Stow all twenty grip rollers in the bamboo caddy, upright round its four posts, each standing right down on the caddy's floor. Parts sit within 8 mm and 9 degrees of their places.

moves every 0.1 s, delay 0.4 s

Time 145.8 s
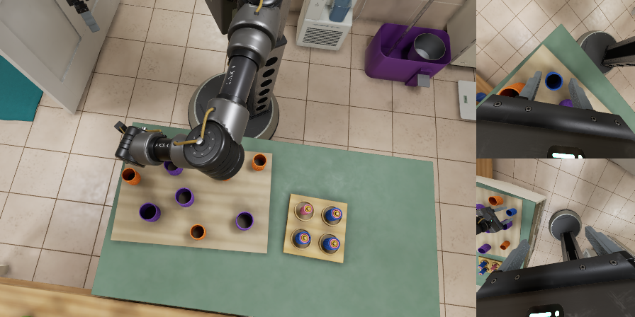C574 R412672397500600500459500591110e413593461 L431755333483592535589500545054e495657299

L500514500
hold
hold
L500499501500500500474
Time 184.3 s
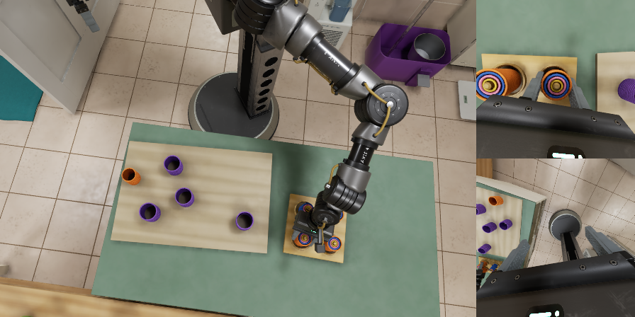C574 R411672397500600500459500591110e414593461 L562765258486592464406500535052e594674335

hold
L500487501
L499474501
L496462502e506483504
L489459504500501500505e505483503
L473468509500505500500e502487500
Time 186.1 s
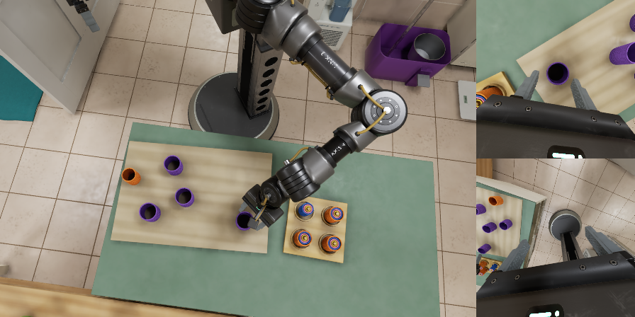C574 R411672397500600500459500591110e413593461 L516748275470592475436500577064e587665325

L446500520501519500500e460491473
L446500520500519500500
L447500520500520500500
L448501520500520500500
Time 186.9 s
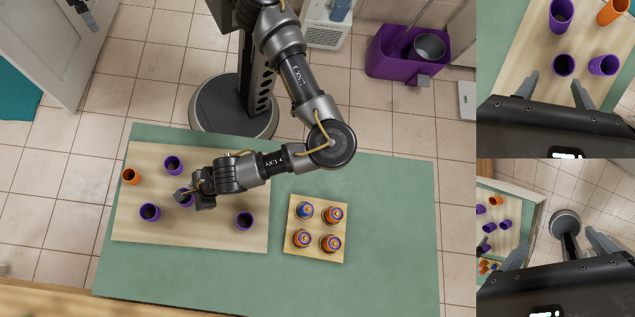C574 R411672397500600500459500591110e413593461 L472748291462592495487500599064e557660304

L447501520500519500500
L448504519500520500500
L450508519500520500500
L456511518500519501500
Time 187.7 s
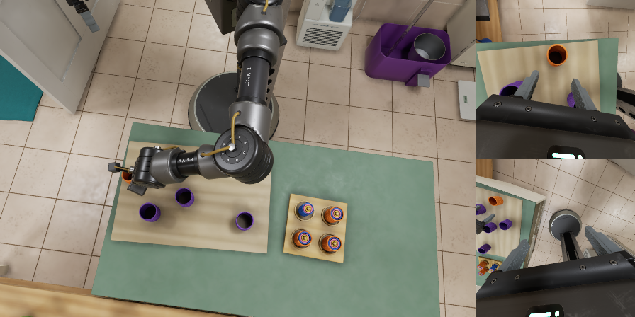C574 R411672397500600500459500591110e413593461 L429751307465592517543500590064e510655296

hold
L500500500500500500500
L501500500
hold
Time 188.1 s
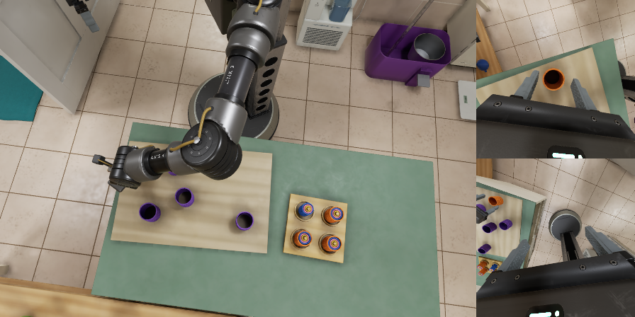C574 R411672397500600500459500591110e413593461 L418755312470592524561499579064e494657299

L500507500
L500520500
L500528500
L500527500
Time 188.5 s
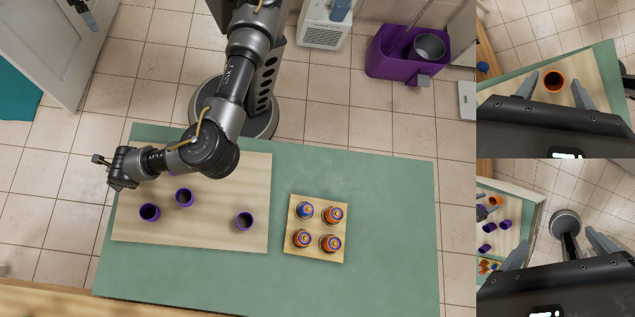C574 R412672397500600500459500591110e413593461 L418755312470592524562500579064e492657300

L500519500
L500509500
hold
L500499501
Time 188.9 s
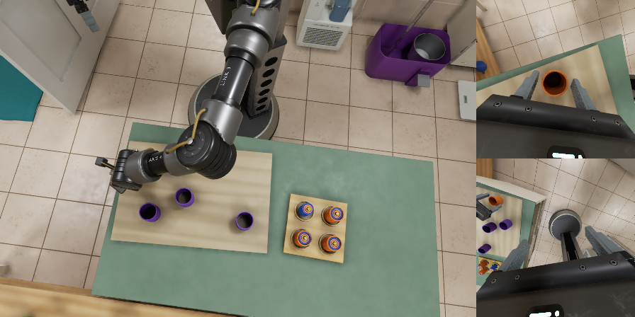C574 R411672397500600500459500591110e413593461 L418763312470592524562499579064e491661301

L500499501500500501474
hold
L500500500500500500500
hold
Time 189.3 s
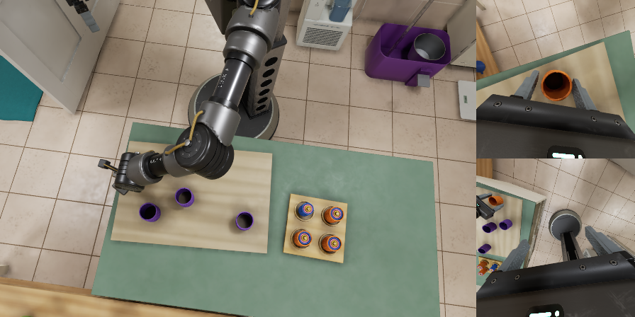C574 R411672397500600500459500591110e413593461 L418767312470592524562499579064e489665301

hold
hold
hold
hold
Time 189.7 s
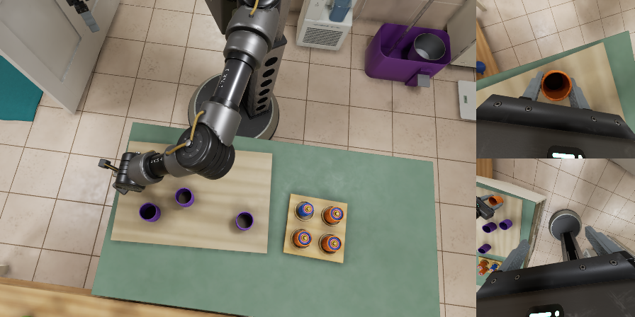C574 R411672397500600500459500591110e413593461 L418767312469592524562500579047e490665301

L500487500e502488499
L501473500
L501459500
L505456500
L517457497500496500500
L532465494500492499500
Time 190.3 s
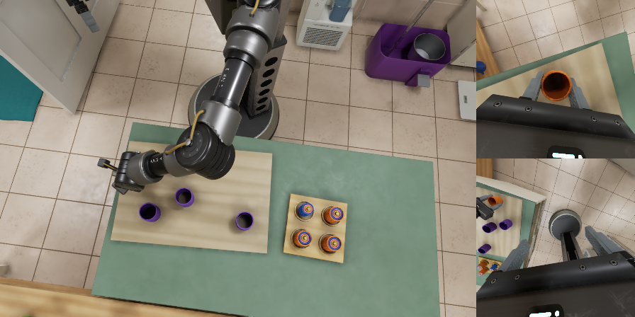C574 R411672397500600500459500591110e413593461 L418764312469592524562500579047e490663301

L546478491500487499500
L552490490501484500500
L555498490501482500500
L555501490500482500500
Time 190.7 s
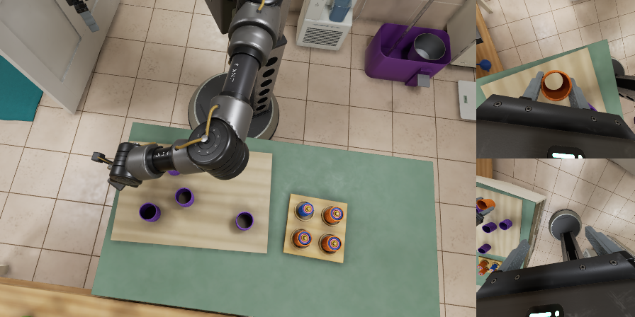C574 R411672397500600500459500591110e413593461 L423747311468592522558500581047e497653298

L554501490500483500500
L554500489500483500500
L555500489500482499500
L555501489500482499500
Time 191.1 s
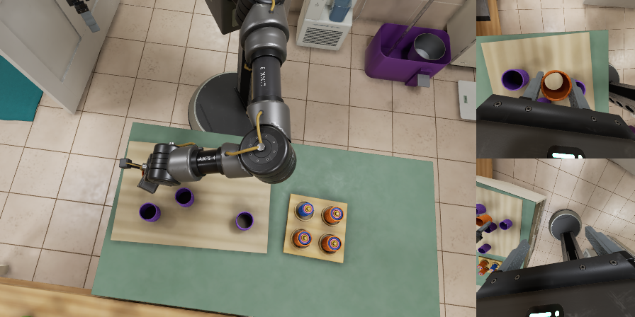C574 R412672397500600500459500591110e413593461 L444743306464592515538500592047e522652296

L556501489500482500500
L555501489500482500500
L555501490500482499500
L555500490500482499500e548513534
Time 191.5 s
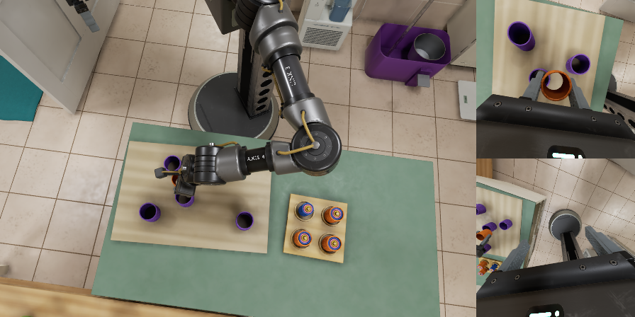C574 R411672397500600500459500591110e413593461 L466743302461592505514500599047e548657300

L556500490500482500500e547512538
L555500489500483500500e541510538
L556501489500483500500e536507538
L555501489500482500500e533504538
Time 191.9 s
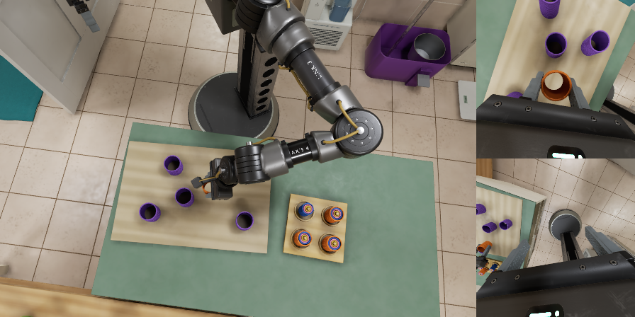C574 R412672397500600500459500591110e413593461 L489743297461592496488500599047e571662311

L556501489500482499500e529503537
L556500490500482499500e525502536
L555500490500482500500e522499534
L555500490500482500500e519498532
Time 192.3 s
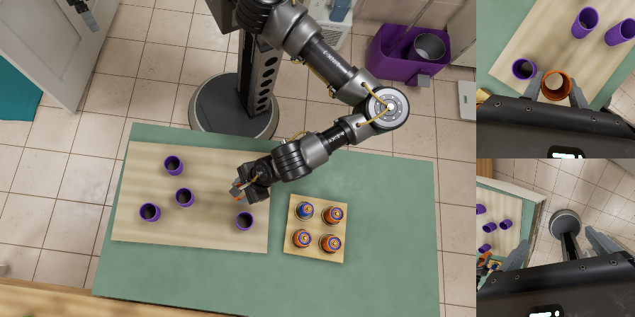C574 R412672397500600500459500591110e413593461 L512743292463592486464499593047e589667327

L556501490500482499500e516500530
L556500489499482499500
L551501490499483500500
L545500492500483500500
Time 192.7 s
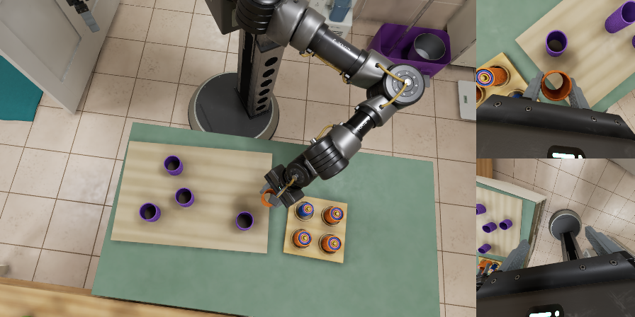C574 R411672397500600500459500591110e413593461 L535744288468592478441499581047e600667342

L534500494500485499500
L524500495500488499500e503501508
L512500497500493500500e501504504
L504500499500497500500
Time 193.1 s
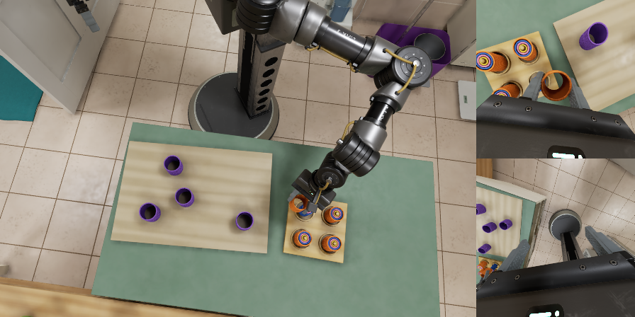C574 R412672397500600500459500591110e413593461 L557744283475592470423499564047e606667354

hold
hold
hold
L499508501
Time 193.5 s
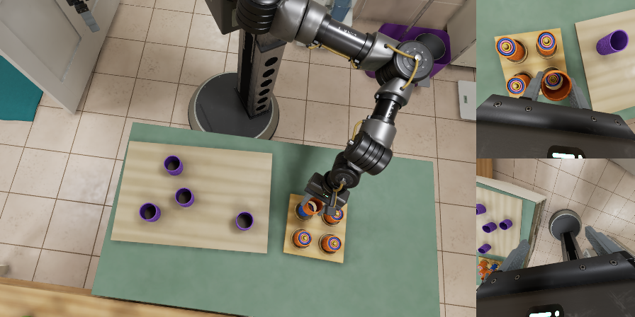C574 R411672397500600500459500591110e413593461 L566744281479592467415499552047e607667357

L499516500
L499518499
L500516500
L500517501
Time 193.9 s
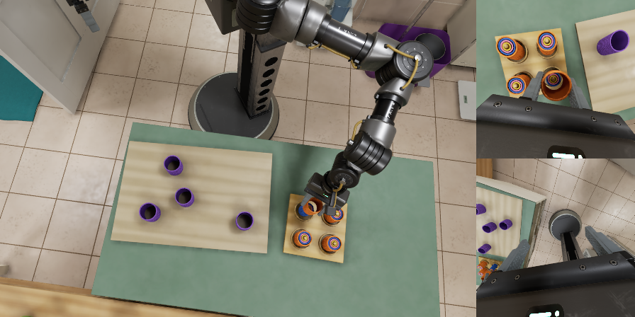C574 R411672397500600500459500591110e413593461 L566744281480592467414500552047e607667357

L500520501
L500525500e496519500
L501529500
L500525500
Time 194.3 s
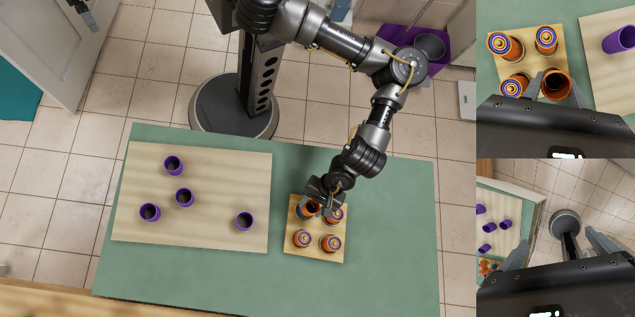C574 R411672397500600500459500591110e413593461 L566751281480592467415500552047e607671357

L500516501
L500507501
hold
hold
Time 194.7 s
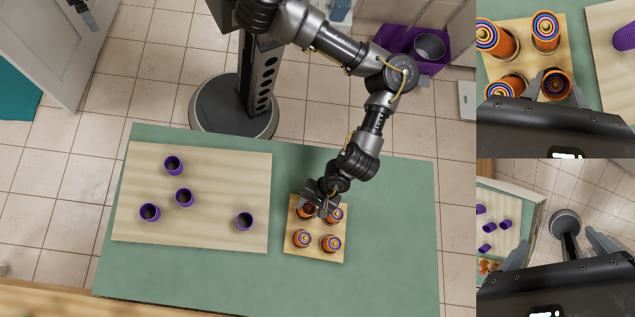C574 R411672397500600500459500591110e413593461 L566762281480592467415500552047e605677357

hold
hold
L500500500500500500514
L500500500500500500512
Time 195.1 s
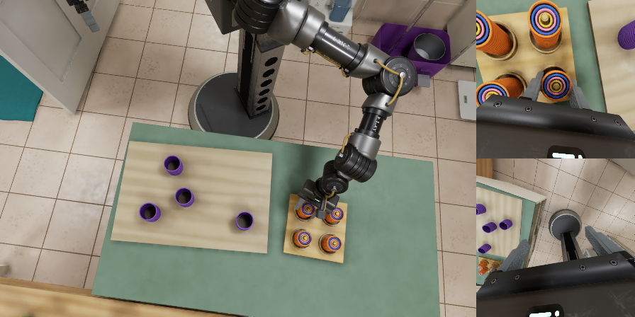C574 R411672397500600500459500591110e413593461 L566765282480592467414500552047e605680357

hold
hold
L500500500
hold
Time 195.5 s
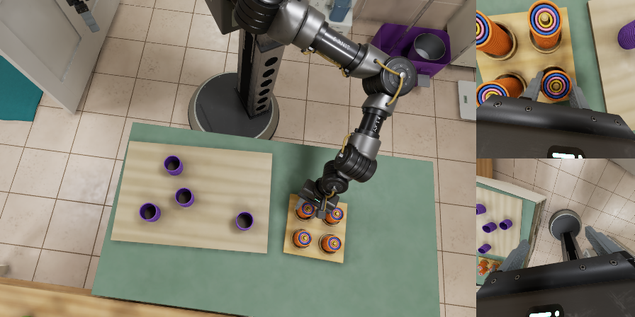C574 R411672397500600500459500591110e413593461 L566765281480592467415500552052e605680357

hold
hold
hold
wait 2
L500488500
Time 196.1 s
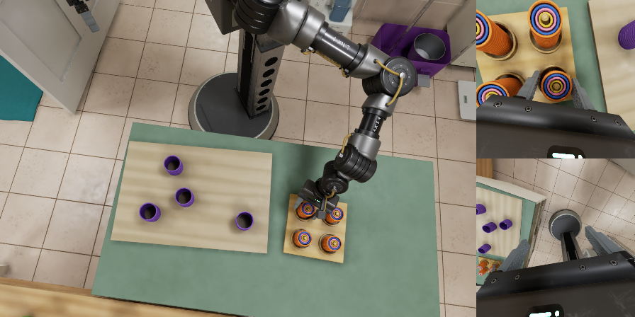C574 R411672397500600500459500591110e413593461 L566765281480592467415500552059e605680357

L499476500
L498466500e505481501
L493462500500501500514e503480497
L479469497500504500500e499485490
L463479493500508500500
L453491490500513500500
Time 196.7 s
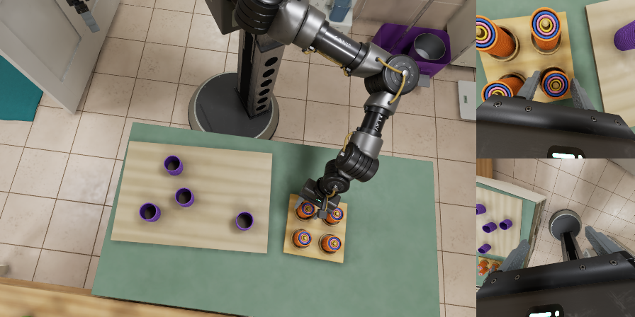C574 R411672397500600500459500591110e413593461 L566761281480592467414500552059e605677357

L450499490500516500500
L450503491500517500500e481502466
L451504492500517500500e479505467
L451507493500517500500e476502465
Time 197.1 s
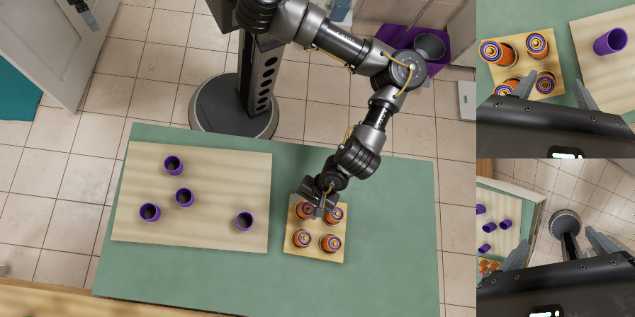C574 R412672398500600500459500591110e413593461 L558748280478592468417500556073e605670353

L452509493500517500500e474500465
L457512493500517500500e474500468
L463512494500517500500e476500473
L472510495500515501500
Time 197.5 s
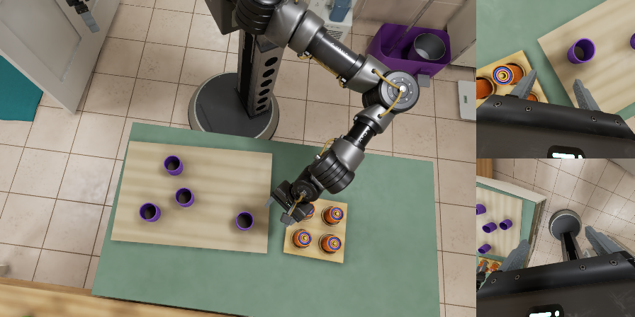C574 R411672397500600500459500591110e413593461 L537749276471592474433500574073e597670339

L481507497500511501500
L491503500500506500500
L497501501
hold
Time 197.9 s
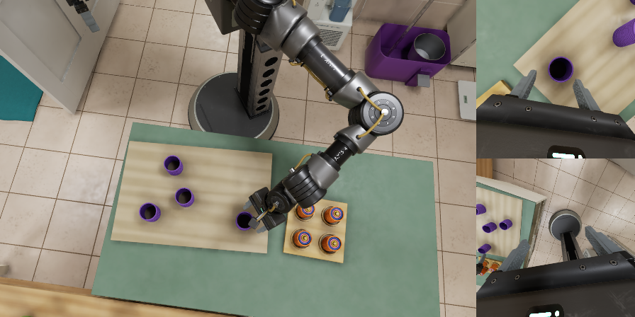C574 R411672397500600500459500591110e414593461 L519753274466592482453500588073e586670325

hold
hold
L500513500
L499526501
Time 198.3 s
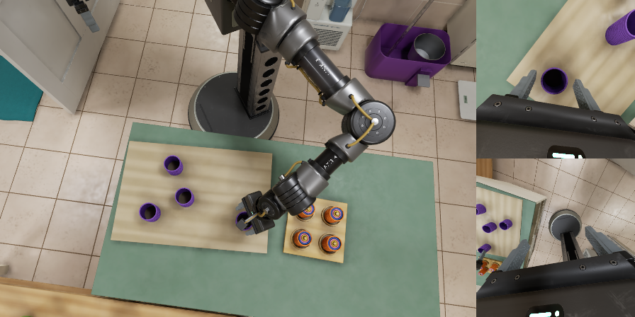C574 R411672397500600500459500591110e414593461 L514755273464592486463500593073e582669321

L500529501e493509496
L500523500
L500513500
hold
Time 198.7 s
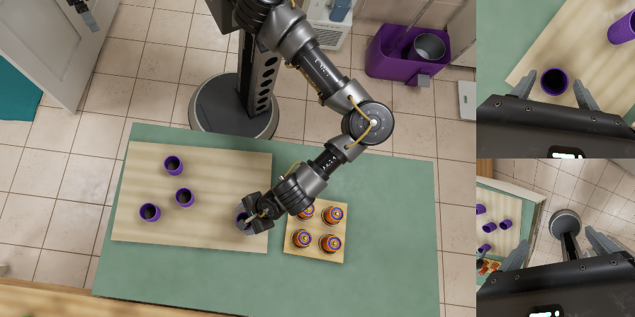C574 R411672397500600500459500591110e414593461 L514759273464592486463500593073e582670321

hold
L500499501500500500474
hold
hold
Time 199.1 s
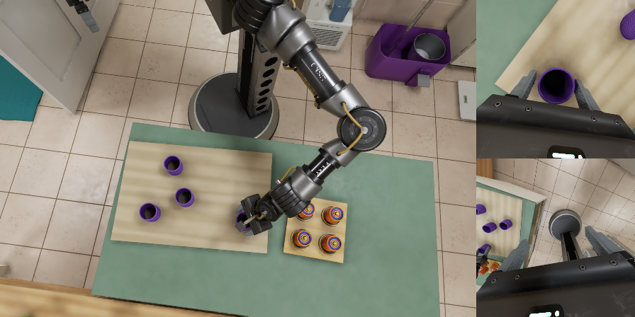C574 R411672397500600500459500591110e413593461 L514767273464592486463500593073e579672319

hold
hold
hold
hold
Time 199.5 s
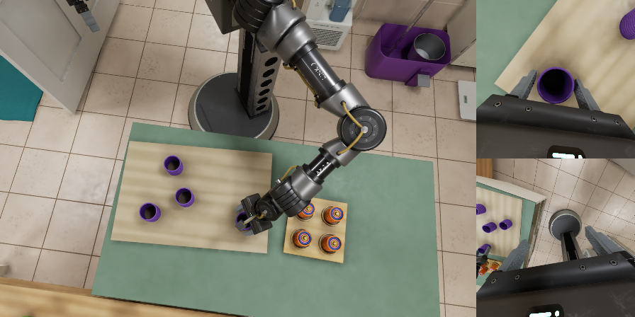C574 R411672397500600500459500591110e413593461 L514767273464592486463500593066e579672319

hold
L500490500
L500480500
L500471500
L501465500500499500500e509495507
L505462499500495500500
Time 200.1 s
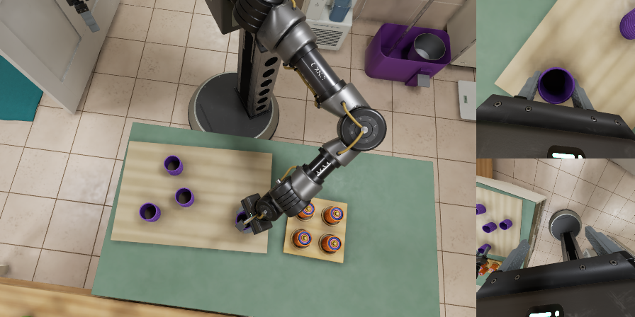C574 R411672397500600500459500591110e413593461 L514767273464592486463500593056e579672319

L511464497500491500500
L522471494500486500500
L532481492500483500500e516501517
L539490490500481500500e516503518
